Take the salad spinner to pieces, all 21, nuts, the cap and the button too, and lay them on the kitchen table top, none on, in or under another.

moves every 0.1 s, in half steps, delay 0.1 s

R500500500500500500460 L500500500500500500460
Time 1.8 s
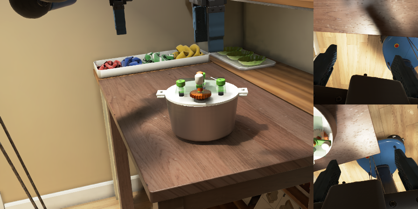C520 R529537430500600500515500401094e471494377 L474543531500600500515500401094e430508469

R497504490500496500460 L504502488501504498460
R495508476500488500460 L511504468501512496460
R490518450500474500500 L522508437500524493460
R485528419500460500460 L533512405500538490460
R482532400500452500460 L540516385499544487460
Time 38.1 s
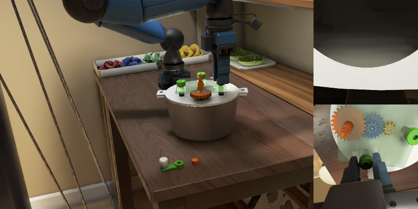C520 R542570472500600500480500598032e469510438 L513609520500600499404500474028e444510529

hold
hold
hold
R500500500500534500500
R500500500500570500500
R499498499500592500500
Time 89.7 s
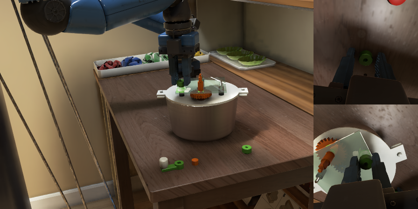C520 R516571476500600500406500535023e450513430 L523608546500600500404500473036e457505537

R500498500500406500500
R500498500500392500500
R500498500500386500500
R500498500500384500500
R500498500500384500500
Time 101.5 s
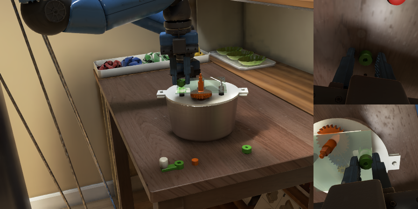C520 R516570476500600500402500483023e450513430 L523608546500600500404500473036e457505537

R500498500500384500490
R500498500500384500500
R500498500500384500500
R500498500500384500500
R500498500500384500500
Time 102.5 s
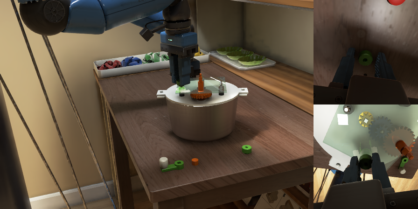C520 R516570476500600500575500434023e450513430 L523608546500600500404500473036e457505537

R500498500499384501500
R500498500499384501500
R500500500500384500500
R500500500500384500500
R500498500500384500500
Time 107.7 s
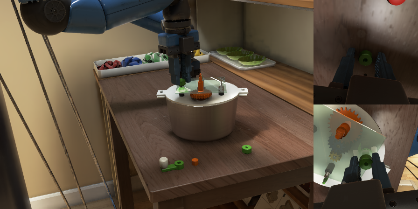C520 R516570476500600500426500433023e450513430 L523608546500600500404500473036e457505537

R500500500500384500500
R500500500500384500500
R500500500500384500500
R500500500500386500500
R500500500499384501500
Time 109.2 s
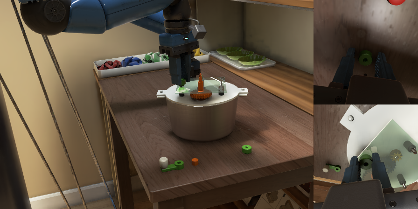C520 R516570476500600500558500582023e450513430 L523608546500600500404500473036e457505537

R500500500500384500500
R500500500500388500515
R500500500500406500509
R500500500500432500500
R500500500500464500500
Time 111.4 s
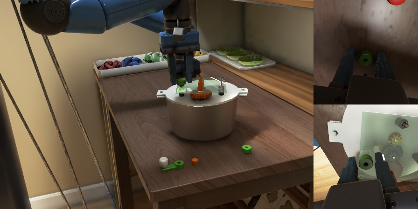C520 R516570476500600500600500492032e450513430 L523608546500600500404500473036e457505537

R500500500500616500500
R500500500500614500500
R500498500500616500500
R500498500500616500500
R500500500500616500500
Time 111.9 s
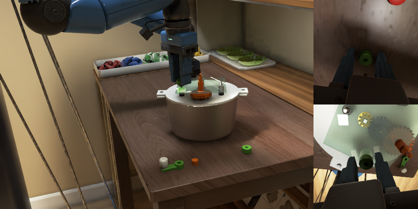C520 R516570476500600500536500407032e450513430 L523608546500600500404500473036e457505537

R499500499500614500500
R499500499500616500500
R500500500500616500500
R500500500500616500500
R500498500501616499500
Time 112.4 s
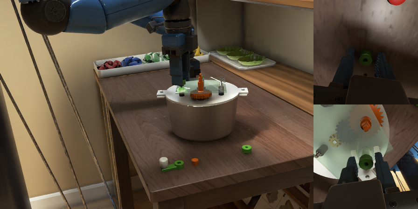C520 R516570476500600500432500427032e451513430 L523608546500600500404500473036e457505537

R500498500501616499500
R500500500500616500500
R500500500500612500484
R500500500500592500500
R500500500500562500500
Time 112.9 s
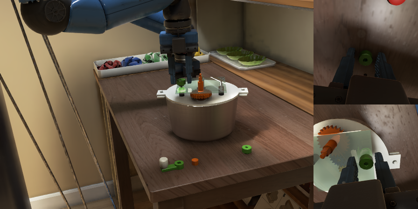C520 R516570476500600500402500522032e450513430 L523608546500600500404500473036e457505537

R500498500500504500500
R500498500500446500500
R500498500500410500500
R500498500500392500500
R500498500500386500490
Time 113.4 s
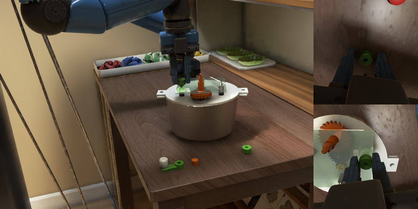C520 R516570476500600500404500472023e450513430 L523608546500600500404500473036e457505537

R500498500500384500500
R500498500500384500500
R500498500500384500500
R500498500500384500500
R500498500500384500500
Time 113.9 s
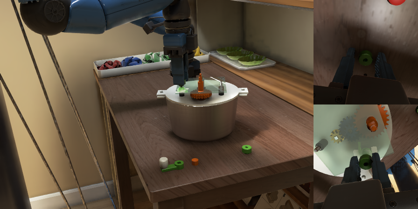C520 R516570476500600500484500401023e450513430 L523608546500600500404500473036e457505537

R500498500500384500500
R500498500500384500500
R500498500500384500500
R500498500500384500500
R500498500500384500500
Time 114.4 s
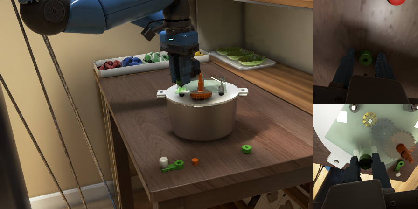C520 R516570476500600500582500442023e450513430 L523608546500600500404500473036e457505537

R500498500500384500500
R500498500500384500500
R500498500500384500500
R500498500500384500500
R500498500500384500500
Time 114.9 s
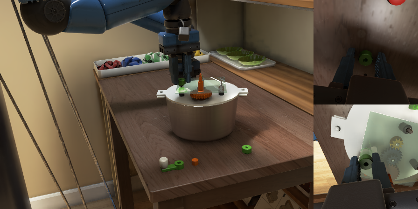C520 R516570476500600500588500548023e450513430 L523608546500600500404500473036e457505537

R500498500500384500500
R500498500500384500500
R500500500500384500500
R500500500500388500500
R500500500500406500500
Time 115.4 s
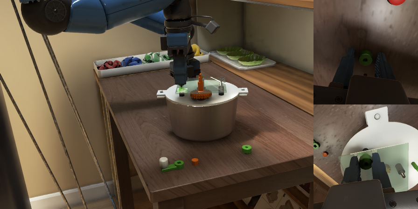C520 R516570476499600500496500600023e451513430 L523608546500600500404500473036e457505537

R500498500500432500500
R499496499501464499500
R499494499501488499500
R500494500
hold
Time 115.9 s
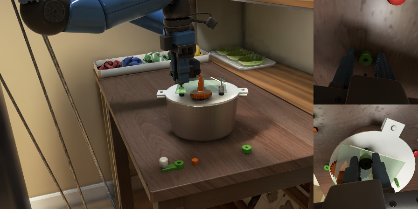C520 R516569476500600500464500593023e450513430 L523608546500600500404500473036e457505537

hold
hold
R499492501
R499484499500508500500
R497480492500548500500
R492478482499590501500
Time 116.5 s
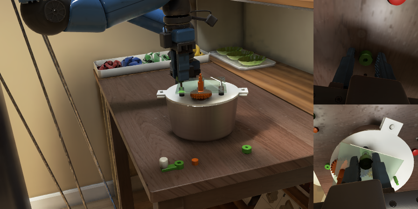C520 R516566475500600500471500596023e450513430 L523608546500600500404500473036e457505537

R489484474499608501500
R487494469500612500500
R486502468500612500500
R486506468500612500500 L500496500
R489508468499612499500 L500488500
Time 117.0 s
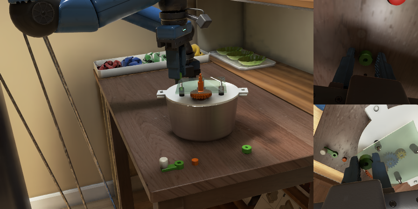C520 R513564468500600501568500573023e444513426 L523607546500600500404500473036e457505537

R487510469499610501500 L501472499500502500528
R489514471500610500500 L501440496500508500500
R489518471500608500500 L501410487500514500500
R488522472500592500500 L504394469500518500500
R486532471500570500500 L506392449500520500500
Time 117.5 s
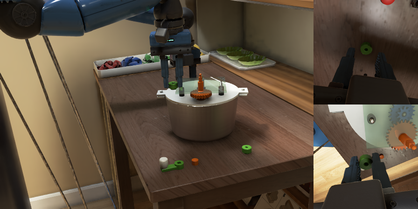C520 R510568459500600501597500477023e438513423 L524591544500600500402500480050e447509535

R487560464499538499500 L512406427500520500500
R486588460499512499500 L519424409499520501500
R487608467500502500500 L520446393500522503500
R492618476 L522462384499522501500
R495604487 L523476383499520501500
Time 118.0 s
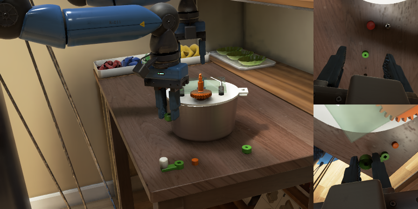C520 R506591450499600500589501454023e435512423 L528570520500600500400500500064e449508528

R497580494 L521488389499518501500
R499550499 L515494416500514500500
R500526500 L508498447499508499500
L503500476497504500500
R499500501 L501500493
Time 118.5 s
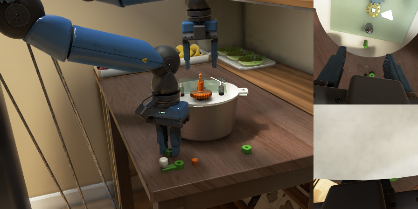C520 R506607449500600500589500454023e438513425 L532568497500600500401500513064e456505521

hold
hold
R500500500500500500514
R500500500500500500513
hold
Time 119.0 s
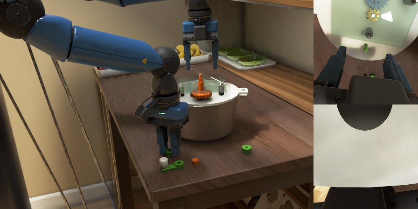C520 R506607449500600500589500454023e438513425 L532568497500600499401500514064e456505521

hold
hold
hold
R500498500
R500488500
R500472500500498500529
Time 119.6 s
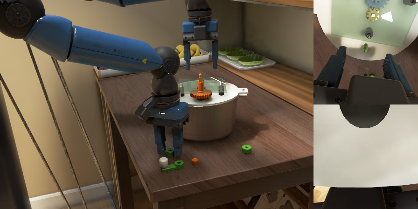C520 R506607449500600500589500454036e438513424 L532568497500600499401500514064e456505521

R500444500500492500500
R504420501500486500500
R510404504500480500500
R519396506500478500500
R532400513499478501500
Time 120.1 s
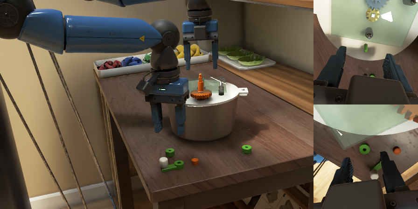C520 R507587450501600500594500465063e433512423 L532568497500600499401500514064e456505521

R548410519499478501500
R566432526501480501500
R576456529501482501500
R562478524499486501500
R537492515499490501500
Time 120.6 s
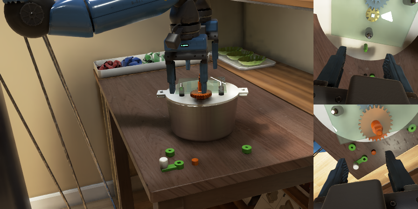C520 R523568456500600501599500484065e449513429 L532568497500600499401500514064e456505521

R517498508
hold
hold
hold
R500512500 L500512500
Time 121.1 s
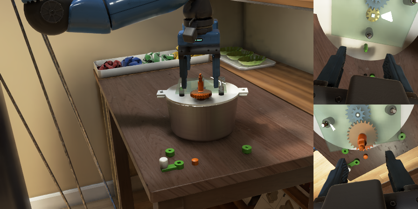C520 R527567457499600500599501487065e452513430 L532568497500600499401500514064e456505521

R501524501500500497500 L500524497501500499500
R501528501 L500528497
R499524501500500500500 L500524497
R499514504 L498514496
R500504508 L497504492
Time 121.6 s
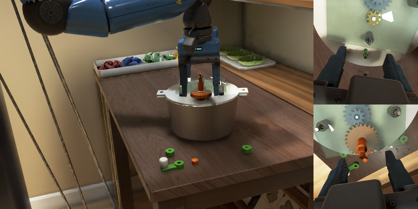C520 R527573458500600500599500487065e452513430 L532574496501600500401500514064e456504520

R502498510 L497500492
R502498507 L498500493
hold
hold
R502492507 L500492492
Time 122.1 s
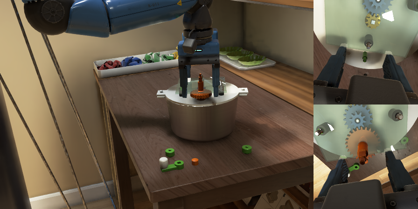C520 R527574458500600499599500487065e452513430 L532574496501600501401501514064e456504520

R502482507 L500484492
R502470507 L498470493
R500460508 L498460493
R500454508 L498456493
R502456507 L498456493
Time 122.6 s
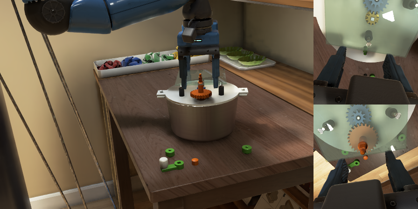C520 R527566458500600499599500486065e452513430 L532566496501600501401501514064e456505520

R502466507 L500466492
R502478507 L500478492
R502488507 L500488492
hold
hold
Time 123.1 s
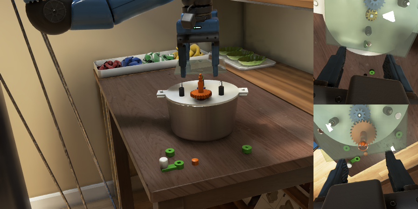C520 R527561458500600499599500486065e453513430 L532561496501600501401500514064e456505520

R494488519 L490488505
R483480533 L478482518
R463486555 L459488541
R445494577 L443496562
R436502588 L434504572
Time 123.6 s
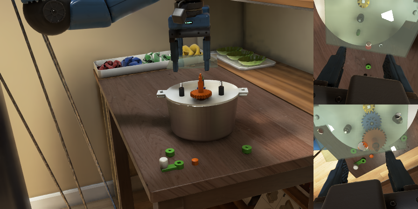C520 R519559468500600498599500486065e451513430 L524558506501600501401501514064e447509525

R436508588 L432512574
R437518586 L434520572
R440528586 L435528571
R444538582 L439540566
R445546577 L443550562
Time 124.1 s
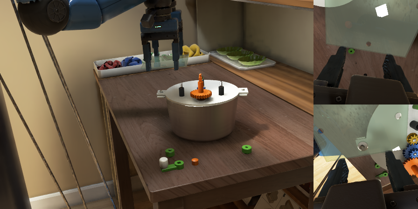C520 R502566490500600498599500486065e449513431 L507565527501600501401501514064e427513531

R449558573 L447562557
R456568566 L453572552
R466580555 L461584540
R472588545 L469592531
R480592536 L475598521
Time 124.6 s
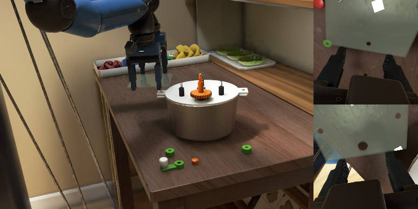C520 R490587504500600498599500486065e452513437 L495586542501600501401501514064e417513532

R488594527 L484598512
R494584519 L490586505
R498566514 L493570499
R500542511 L496546496
R502520510 L498524496
